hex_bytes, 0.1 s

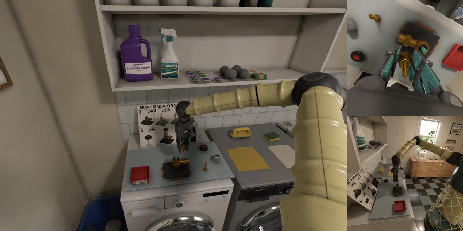R 52 593 712, 0 100 0, -97 0 -26, 30. Camera 760, 0 49 87, 100 0 0

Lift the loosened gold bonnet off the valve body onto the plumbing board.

79A7778598097FC9E1FFB
